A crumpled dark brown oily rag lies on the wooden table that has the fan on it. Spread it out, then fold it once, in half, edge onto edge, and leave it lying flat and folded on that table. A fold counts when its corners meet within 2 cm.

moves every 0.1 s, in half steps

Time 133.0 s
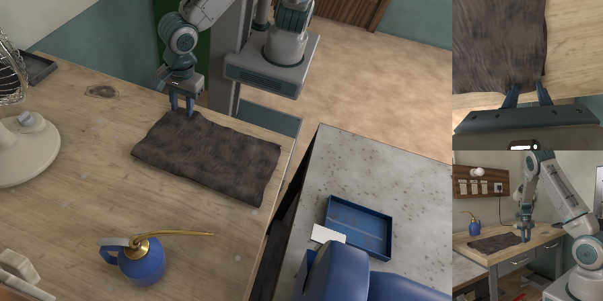C553 R479648395500600499409500542036e542541435

R500508500502500501490
hold
hold
hold
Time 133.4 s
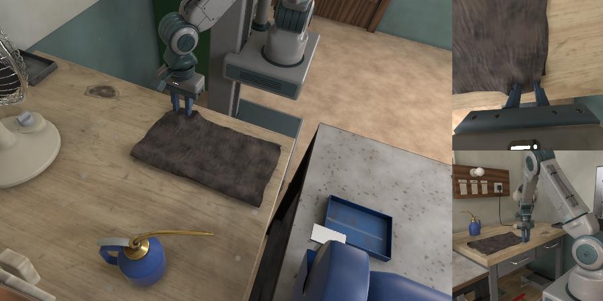C553 R480648395500600500409500542027e542541435

R499508502500500500490
hold
hold
hold
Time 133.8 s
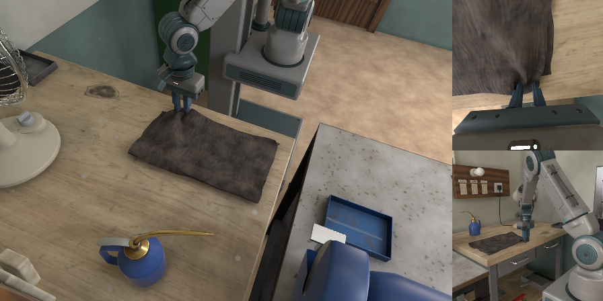C553 R480648395500600499409500542018e542541435

R499508502503500499491
hold
hold
hold
R499508502502500501493
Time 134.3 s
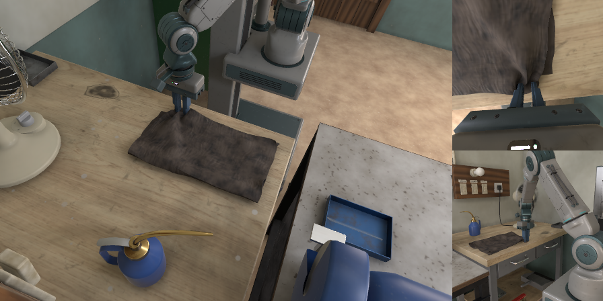C553 R479648395500600499409500542014e542541435

hold
hold
R499508502500502500500
hold
hold
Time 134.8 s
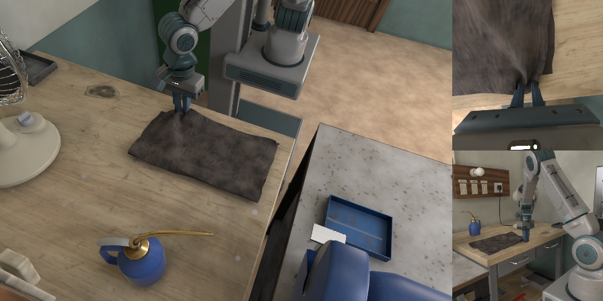C553 R480648395500600499409500542014e542541435

R499504502502500501510
R499500502502502501514
R498486499500512500500
R496468499500522500512
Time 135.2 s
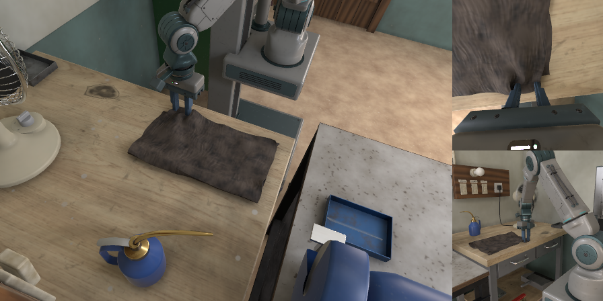C553 R479647395500600500411500545028e542541435

R494456500500528500500
R492454499500530500510
R492458499501528498500
R494464500501524498500
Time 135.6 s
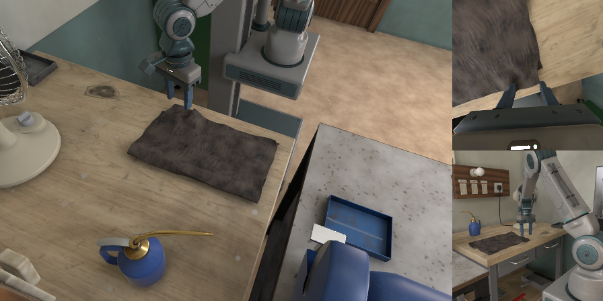C553 R478638395500600500422500562050e545539437

R496478501500514500500
hold
R500500500
hold
R502504501500498500500
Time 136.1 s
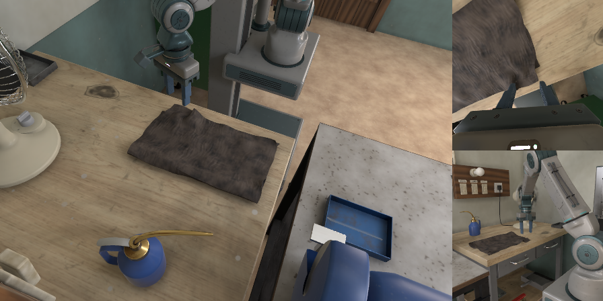C553 R477635395500600500426500567050e545539437

R511516499500484500500
R520532498500470500497
R522540499500464500500
R520540498500468500500
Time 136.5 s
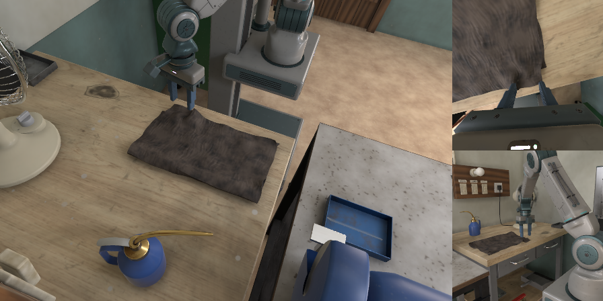C553 R480640395500600500415500553047e545539437

R513536500500480500500
R509532499500492500485
R507520498
R513506494500500500484
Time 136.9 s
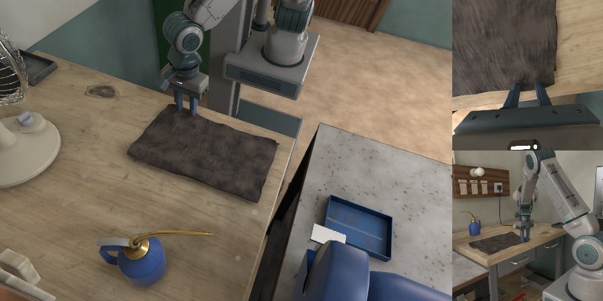C553 R483647395500600500411500545032e544540436

R518500491
R518500489500500500484
R518500491
R515498493
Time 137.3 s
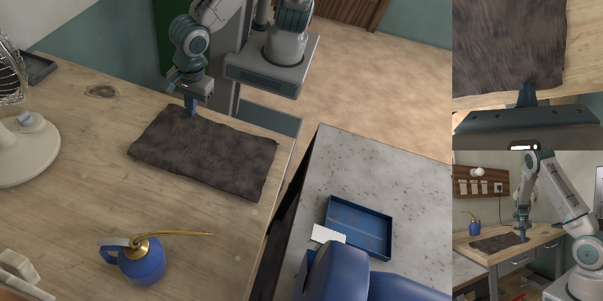C553 R486647393500600500411500545000e546540435

R510500495
hold
hold
hold
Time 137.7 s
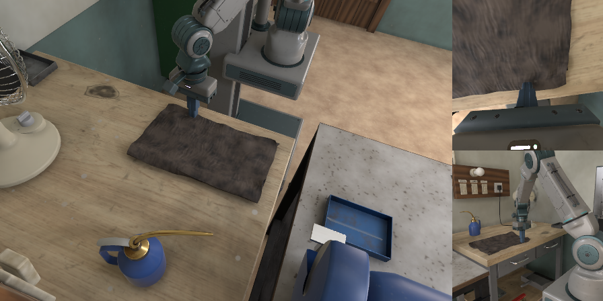C553 R487647392500600500411500545000e547540435

R496476501
R492458499500502500510
R487458500500510500508
R484476499500518500516
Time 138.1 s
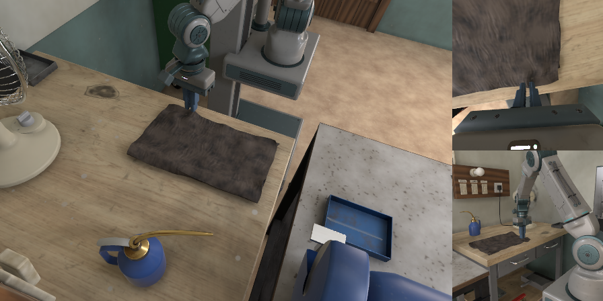C553 R485640392500600500413500549007e547538437

R481488500500528500500
R479492499500534500511
R479494499500536500500
R477496500500536500510
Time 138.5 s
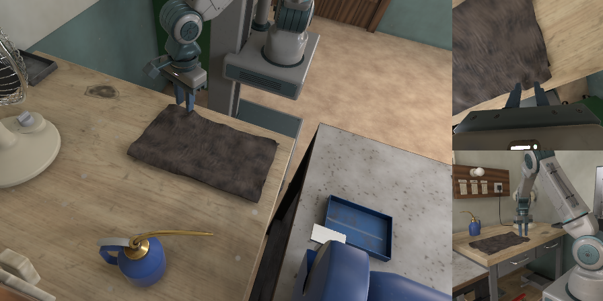C553 R481639392500600500427500568036e547540435

R477498500500538500500
R477498500500538500509
R477498499500536500500
R477498499500536500510
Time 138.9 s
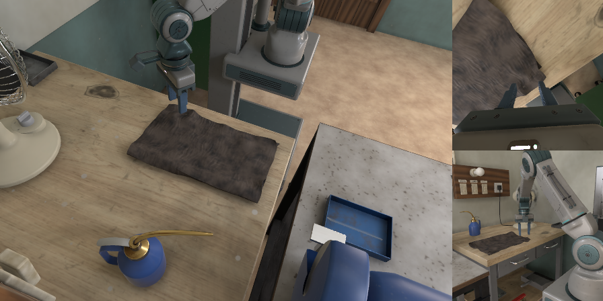C553 R476638392500600500448500585055e546542432

R477498500500538500500
R478496501500534500500
R487498500500522500500
hold
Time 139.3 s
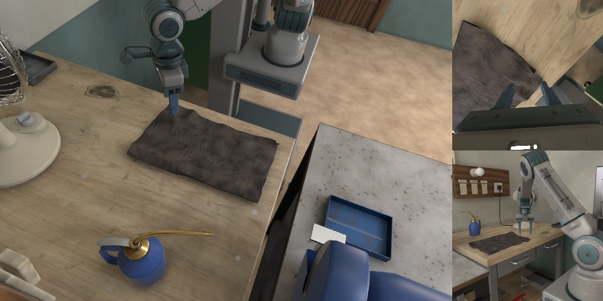C553 R473638392500600500466500594056e544544430

hold
hold
R499518502496506499500e501506492
R497534501494512498500
R496540501494512498500
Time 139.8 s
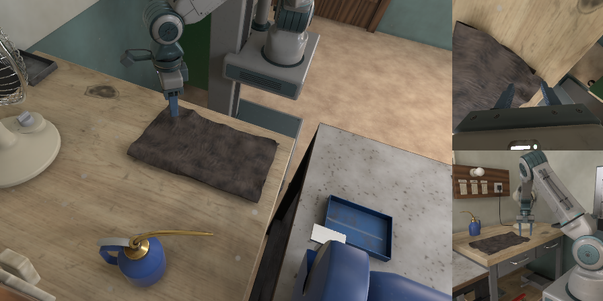C553 R473641392501600498470502595056e544546428

R497534501494510498500
R499528502
R500524500
R500514500
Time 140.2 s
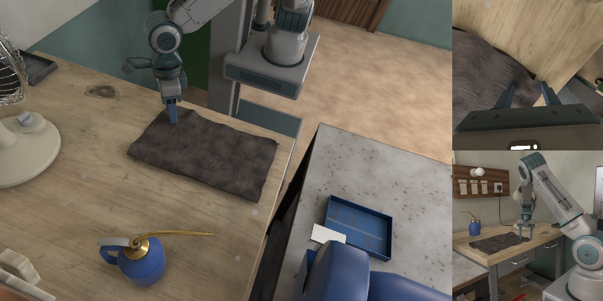C553 R472647392502600496474505596056e542547427

R500506500499500502490
R502506494498500499490
R505506487496500499490
R506506483496500499490
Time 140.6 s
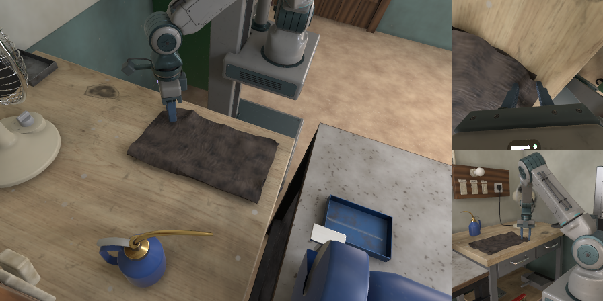C553 R472647391501600495474505597037e542547427

R506506483494500498490
R506506483492500497490
R506506483491500497490
R507506481491498497490
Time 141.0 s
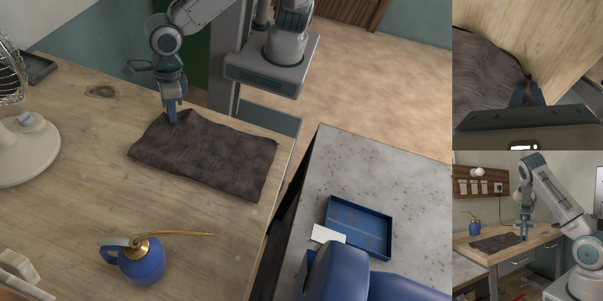C553 R473647388502600491475509596018e542547427

R506508483491498497491
hold
R502508494496500499497
hold
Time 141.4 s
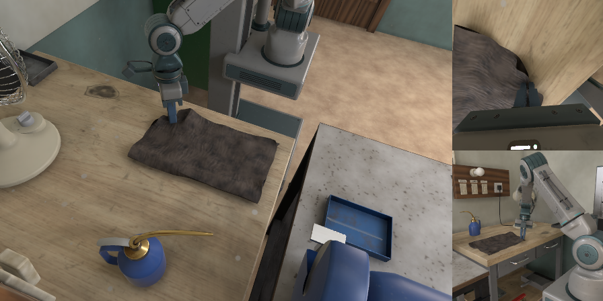C553 R474647386504599487474514596005e541547428

R501508498500500500503
R503508499500500500500
hold
hold
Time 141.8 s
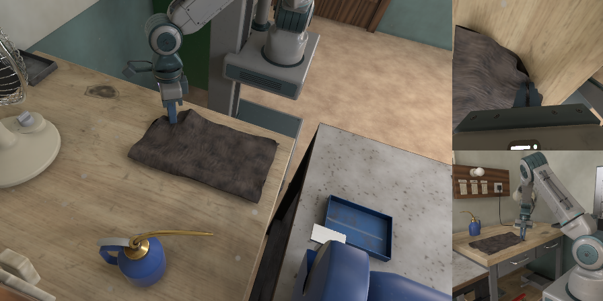C553 R474647386503599486474514596006e541547428

R500500500
hold
hold
hold
hold
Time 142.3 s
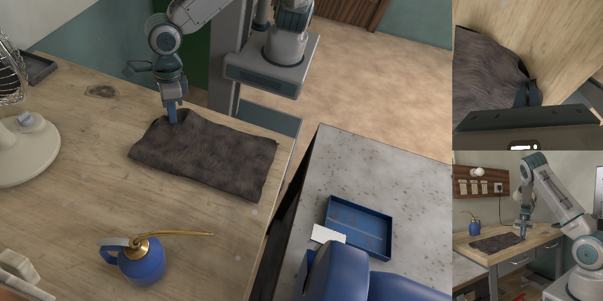C553 R474647386504599487474514596006e541547428

R500506500500500500497
R502510501
hold
hold
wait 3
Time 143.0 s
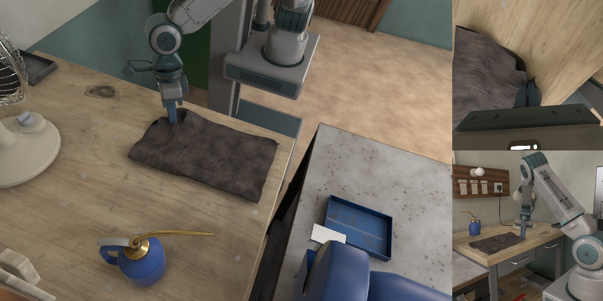C553 R474647386503599486475514596004e541547428

R500486500508500501500
R498460499516500503500
R496442499519500507500
R494440500517500506500
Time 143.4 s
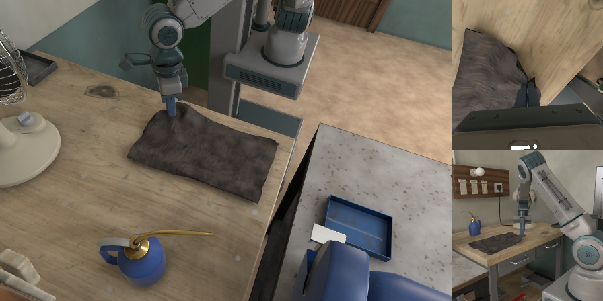C553 R473639386501600496474504597003e544547427

R487456494512500502500
R483476488
R487492489502500501500
hold
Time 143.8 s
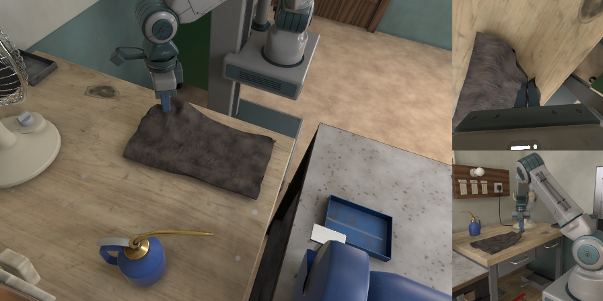C553 R471634384500600500474500597003e544548426

hold
hold
hold
R499518502
R501536503
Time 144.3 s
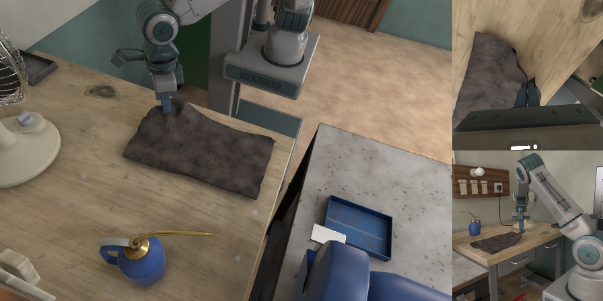C553 R471636385500600500474500597003e544548425

R501546504
R501540504
R498536506
R499530504500500500513
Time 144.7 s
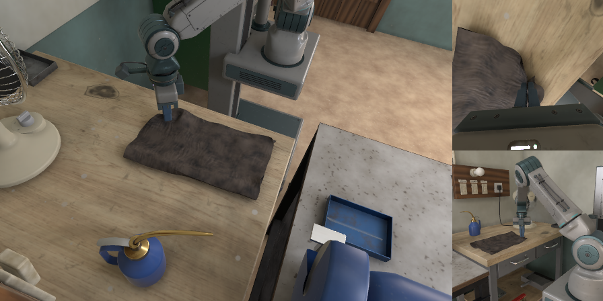C553 R470645385500600500474500597003e542551423

R499518502
hold
hold
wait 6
R500478500500500500503
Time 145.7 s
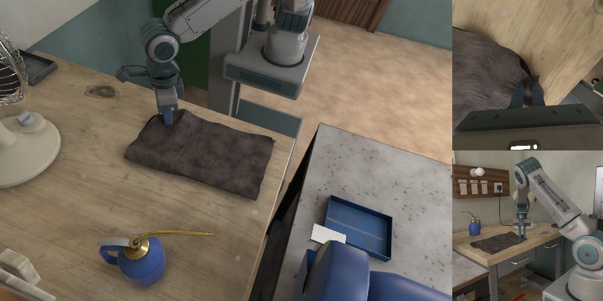C553 R471646386500600500474500597016e542551423

R501458498500500500504
R503440492
R505438485
R504442482
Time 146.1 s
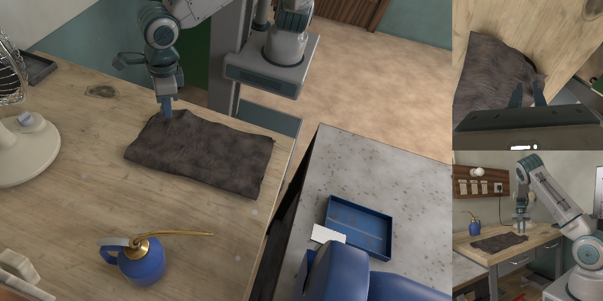C553 R471635384500600500474500597020e544548425

R503452484
R501474490
R502490494
R501500498
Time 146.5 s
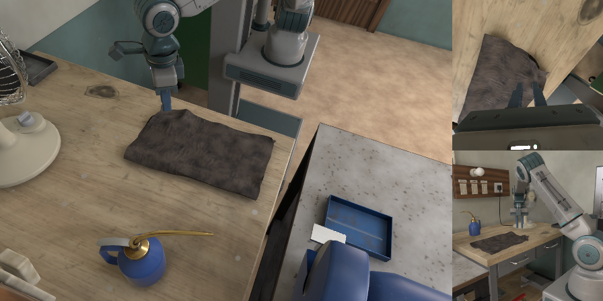C553 R471629382500600500474500597020e544548426

hold
hold
hold
R499502504493488508497
R498506506487476514495
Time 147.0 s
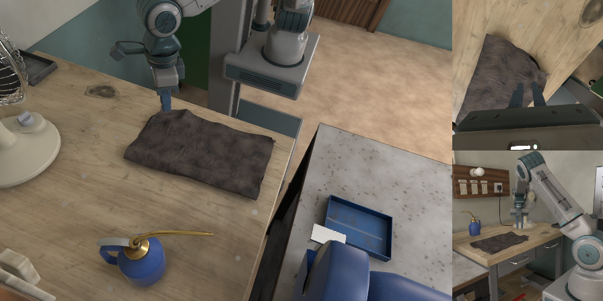C553 R471630382496600497469502595015e545547427

R497504508481470519500
R496506507481472519500
R497506509483472519500
R497506508483470519496
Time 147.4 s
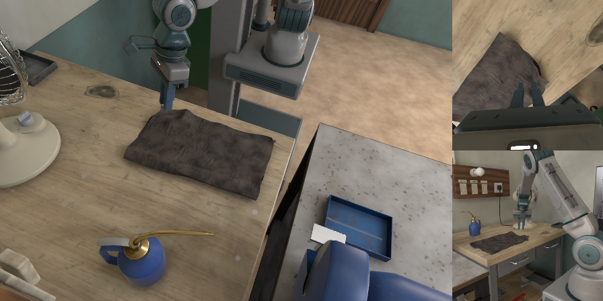C553 R471631383485597482449508586011e548540435

R496506507483470519500
R495506509481472519500
R497506508483472519500
R497506509483470519497
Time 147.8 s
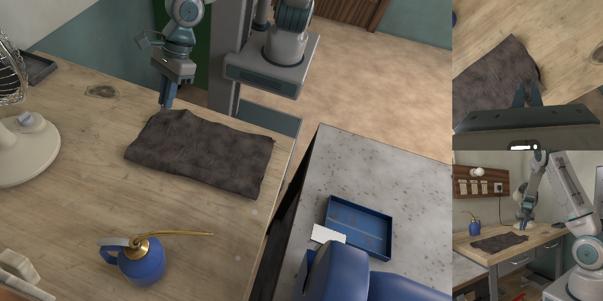C553 R470632385478591466431510572007e547534445

R497506508483470518500
R495506509481470517500
R496506507481470519500
R497508509483470519500
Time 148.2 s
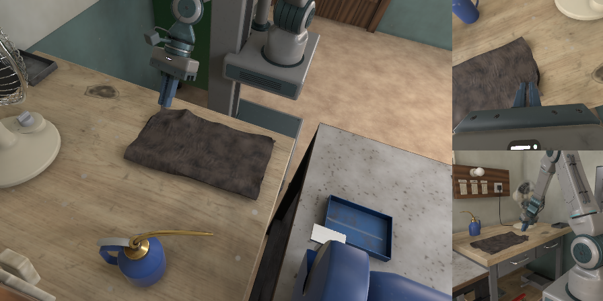C553 R469634386475583449416508554006e541531455

R497506508483470518500
R497508508483470518494
R497508508483470519500e469504521
R497506508483472519500
